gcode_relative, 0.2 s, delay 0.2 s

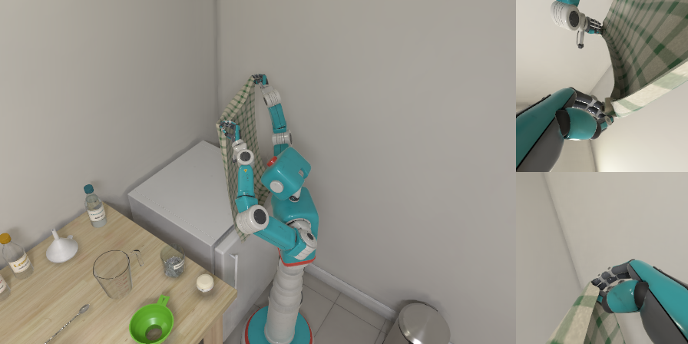R 109 -528 539, 70 -69 -18, -63 -71 32, 0, tips 11 28 80, 14 38 82, 3 39 82, -8 35 81, -18 36 72. L 277 -193 536, 79 -57 20, 60 72 -33, 0, tips 9 -29 81, 13 -38 83, 3 -34 82, -9 -32 80, -18 -33 72. Camera 400 939 1322, -17 -73 -66, -98 18 5

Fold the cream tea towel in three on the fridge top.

T1 G91 G1 X28.2 Y-13.4 Z-8.3 A0.2 B0.1 C2.3 S0.0
T2 G91 G1 X28.0 Y-13.0 Z-8.4 A0.6 B-0.7 C2.7 S0.1
